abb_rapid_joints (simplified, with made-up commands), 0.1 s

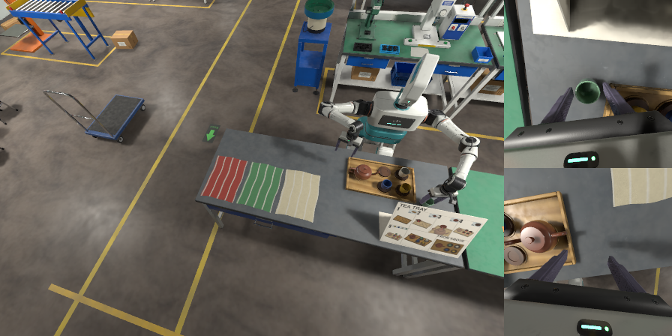R joints 121 56 -95 98 -70 108 -119, 429 -305 968, 0 0 -100, -29 -96 0, 100. L joints 107 26 -113 52 -69 88 -143, 610 259 847, 0 0 -100, 25 -97 0, 74. Torso joints 206. Base. Camera 1430 -566 2284, -48 -21 -85, -28 96 -8
T_ROB_R: MoveAbsJ [120.9,56.3,-94.8,97.9,-69.7,108.2,-118.9], v10, fine, tool0;
T_ROB_R: g_MoveTo 100.0;
T_ROB_L: MoveAbsJ [107.3,25.7,-112.8,52.3,-68.6,88.0,-142.5], v10, fine, tool0;
T_ROB_L: g_MoveTo 73.7;
Set_torso [206.5];
Set_base [0.0,0.0,0.0];

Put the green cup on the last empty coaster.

T_ROB_L: MoveAbsJ [106.6,26.0,-113.1,52.9,-68.8,86.9,-142.2], v80, fine, tool0;
